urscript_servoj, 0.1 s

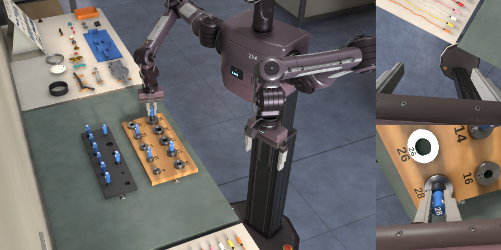R joints 87 110 -119 123 -61 -16 43, 228 -443 57, 0 0 -100, 82 -57 0, 17. L joints 162 47 -147 107 -84 41 129, 428 321 401, 0 0 -100, 0 -100 0, 110. Torso joints 878. Base. Camera 1320 921 1350, -55 -56 -62, -71 70 -1
servoj([1.5113, 1.9281, -2.0752, 2.1391, -1.0704, -0.2779, 0.7441]) # right
rq_move(215) # right
servoj([2.8250, 0.8176, -2.5636, 1.8761, -1.4609, 0.7137, 2.2591]) # left
rq_move(0) # left
set_torso([0.878])
set_base([0.000, 0.000, 0.0000])

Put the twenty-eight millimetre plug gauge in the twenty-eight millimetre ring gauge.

servoj([1.5018, 1.9102, -2.0973, 2.1223, -1.0375, -0.2817, 0.7388]) # right
rq_move(255) # right
set_base([0.000, 0.000, -0.0002])
